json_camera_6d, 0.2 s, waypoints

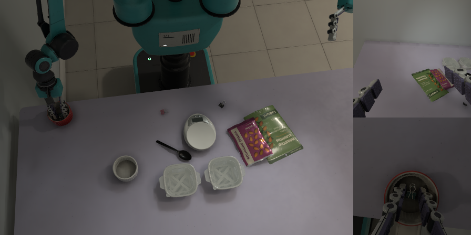R -458 -16 1308, 1 67 74, -100 8 -5, 25. L 556 -241 1092, -11 99 8, -93 -7 -37, 116. Camera 1980, 1 -40 -92
{"right": {"position": [-0.458, -0.016, 1.308], "rotation": [0.092, 0.740, -0.667, -0.996, 0.079, -0.051], "gripper": 0.025}, "left": {"position": [0.556, -0.241, 1.092], "rotation": [0.356, 0.115, -0.927, -0.928, -0.074, -0.365], "gripper": 0.116}}

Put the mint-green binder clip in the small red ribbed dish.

{"right": {"position": [-0.458, -0.026, 1.297], "rotation": [0.093, 0.741, -0.666, -0.996, 0.079, -0.050], "gripper": 0.025}, "left": {"position": [0.556, -0.242, 1.092], "rotation": [0.356, 0.114, -0.928, -0.928, -0.075, -0.365], "gripper": 0.116}}
